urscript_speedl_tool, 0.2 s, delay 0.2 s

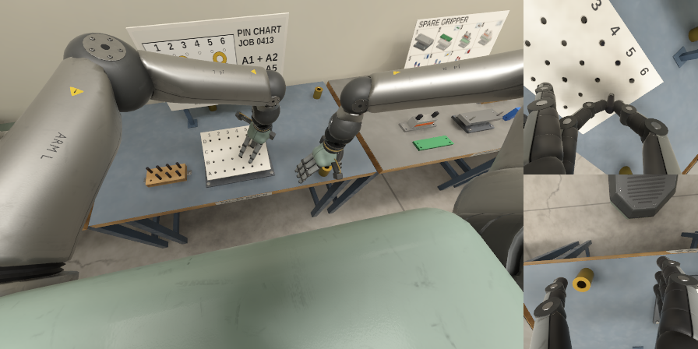R 208 569 329, 0 100 0, -98 0 -20, 126, tips 0 -75 145, 23 74 147, 0 74 147, -23 74 147. L -15 559 465, -11 94 33, 55 -22 81, 6, tips 0 12 144, 23 -87 141, 0 -12 146, -23 -87 141. Base. Camera 1513, 0 87 49, 100 0 0

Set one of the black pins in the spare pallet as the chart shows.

speedl(in_tool([0.000, 0.000, 0.000, 0.00, 0.00, 0.00]), a=5) # right
rq_move(0) # right
set_thumb([0.000, 0.000, 0.000]) # right
set_index([0.000, 0.000, 0.000]) # right
set_middle([0.000, 0.000, 0.000]) # right
set_ring([0.000, 0.000, 0.000]) # right
speedl(in_tool([-0.002, -0.002, 0.013, 0.00, 0.00, 0.00]), a=5) # left
rq_move(255) # left
set_thumb([0.000, 0.000, 0.000]) # left
set_index([0.000, 0.000, 0.000]) # left
set_middle([0.000, 0.000, 0.000]) # left
set_ring([0.000, 0.000, 0.000]) # left
set_base([0.000, 0.000, 0.00])
